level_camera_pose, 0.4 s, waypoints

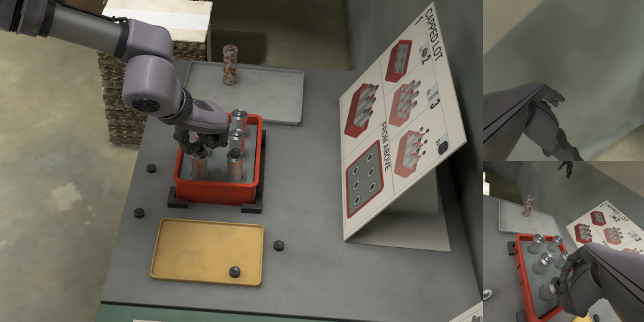R -45 822 900, 0 100 0, 81 0 59, 0, tips 15 38 109, 21 50 110, 5 44 74, -11 40 66, -27 38 59. L 381 716 1656, 0 100 0, -100 0 8, 96, tips 15 12 123, 26 -105 124, 5 -106 125, -16 -106 122, -40 -102 103. Base. Camera 1751, 2 69 73, 100 -4 0
R489706475500600500581500559000t500500500i500500500m500500500r500500500l500500500 L595679664500600500400500508096t500500500i500500500m500500500r500500500l500500500 B500500500

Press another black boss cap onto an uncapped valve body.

R489708475t501506497i500495497m500500498r500500498l500500498
